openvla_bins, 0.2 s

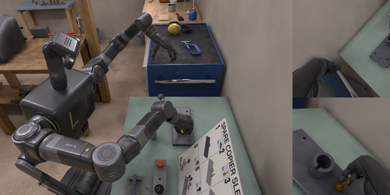R 177 162 986, 6 73 68, 98 -18 10, 12, tips 17 29 124, 15 67 125, 7 45 70, -10 42 61, -22 41 55. L 91 -209 1120, 5 77 64, -95 -16 27, 96, tips 15 12 123, 21 -106 124, 4 -106 125, -13 -107 122, -28 -104 102. Base. Camera 1617, -6 -77 -64

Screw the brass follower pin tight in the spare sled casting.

128 128 128 128 128 128 27 120 131 128 137 125 128 128 128 128 128 128 128 128 128 128 128 128 128 128 128 128 255 128 128 128 128 128 128 128 128 128 128 128 128 128 128 128 128 128 128
